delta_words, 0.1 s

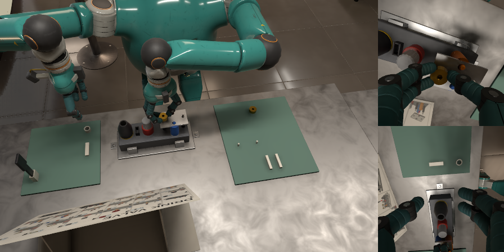R -292 615 494, 1 100 0, -14 0 99, 48, tips 0 -33 146, 12 32 146, -12 32 147. L -72 696 525, 1 100 0, 90 -1 43, 15, tips 0 16 145, 12 -15 146, -12 -17 146. Base. Camera 821, 1 82 57, 100 -1 0

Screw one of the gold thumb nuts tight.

R right 0 open 1t500500500i500499500m500500500 L right 0 open 1t500502500i500498500m500498500 B500500500
